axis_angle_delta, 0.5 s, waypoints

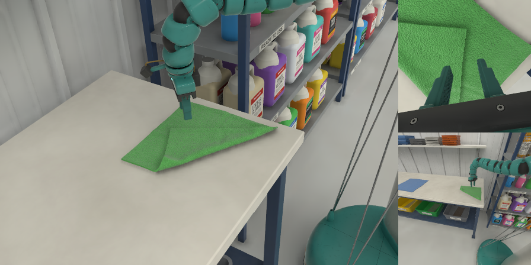R 697 -51 74, -4 -6 -100, 3 -100 6, 38. Camera 831 920 769, -13 -77 -62, -98 21 -5

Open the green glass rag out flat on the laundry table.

position: 2.0 -0.8 0.1; rotation: 0.03 -0.44 -0.90 5.5
